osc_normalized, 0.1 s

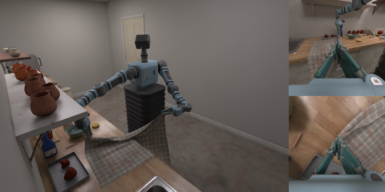R 168 -673 1024, 2 19 -98, 79 59 14, 2. L 392 -148 1074, -35 -94 -1, -94 35 0, 2. Camera 1102 -954 1678, -70 60 -39, 67 74 -4

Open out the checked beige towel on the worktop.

[-0.044, -0.009, -0.053, -0.015, 0.021, 0.100, 1.00, -0.022, 0.003, -0.015, -0.001, 0.000, -0.019, 1.00]
